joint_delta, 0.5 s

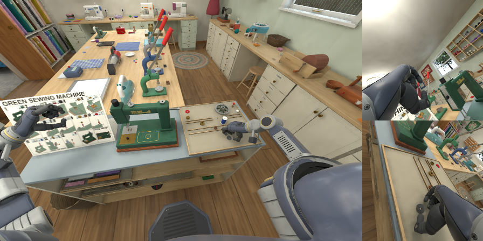R joints 93 57 -92 88 85 -62 -51, 428 -373 14, 0 0 -100, 76 65 0, 21, tips 17 21 106, 17 72 108, 6 43 75, -10 40 66, -21 39 60. L joints 63 48 -30 58 126 -93 -76, 515 363 273, 46 -79 -41, -23 34 -91, 12, tips 17 -28 106, 17 -66 108, 6 -43 74, -10 -40 66, -21 -39 59. Torso joints 648. Base. Head -11 50. Camera 108 -15 625, 63 -13 -76, -20 -98 0

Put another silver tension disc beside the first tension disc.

R501489494489495507487501t500499500i500500500m500500500r500500499l500500499 Lt500500500i500500500m500499499r500500500l500500499 B500500500
